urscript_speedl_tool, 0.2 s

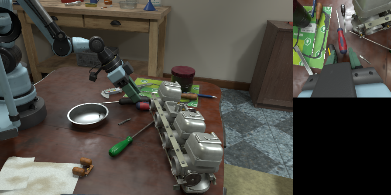R -29 364 686, 57 82 1, 3 0 -100, 41. Camera 424, 1 48 88, 100 -3 0

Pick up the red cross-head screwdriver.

speedl(in_tool([0.001, 0.001, 0.006, 0.00, 0.00, 0.00]), a=5)
rq_move(143)
